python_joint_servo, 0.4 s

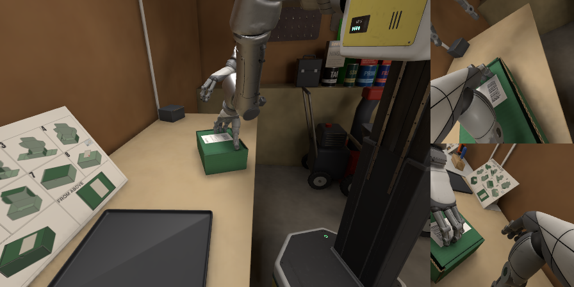R joints 52 96 -104 121 -42 -20 127, 479 -375 1043, 19 7 -98, 92 34 20, 104, tips 9 -10 133, 25 113 135, 6 112 135, -11 113 131. L joints 91 9 -129 92 15 -13 85, 471 -166 927, 3 10 -99, -10 99 10, 104, tips 6 39 115, 23 -147 108, 4 -150 107, -18 -146 109. Torso joints 911. Camera 636 527 1263, -14 -89 -43, -98 17 -4
right.servo_j([0.908, 1.673, -1.817, 2.106, -0.741, -0.354, 2.220])
right.gripper.move(0.104)
right.move_thumb(0.009, -0.010, 0.133)
right.move_index(0.025, 0.113, 0.135)
right.move_middle(0.006, 0.112, 0.135)
right.move_ring(-0.011, 0.113, 0.131)
left.servo_j([1.590, 0.161, -2.253, 1.608, 0.262, -0.224, 1.476])
left.gripper.move(0.104)
left.move_thumb(0.006, 0.039, 0.115)
left.move_index(0.023, -0.147, 0.108)
left.move_middle(0.004, -0.150, 0.107)
left.move_ring(-0.018, -0.146, 0.109)
torso.move(0.911)

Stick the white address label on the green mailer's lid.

right.servo_j([0.906, 1.673, -1.815, 2.104, -0.745, -0.353, 2.224])
right.move_thumb(0.009, -0.011, 0.133)
right.move_index(0.025, 0.112, 0.135)
right.move_middle(0.006, 0.113, 0.135)
right.move_ring(-0.011, 0.114, 0.131)
left.servo_j([1.543, 0.176, -2.227, 1.585, 0.230, -0.225, 1.458])
left.gripper.move(0.103)
left.move_thumb(0.005, 0.039, 0.114)
left.move_middle(0.004, -0.149, 0.107)
left.move_ring(-0.017, -0.146, 0.110)
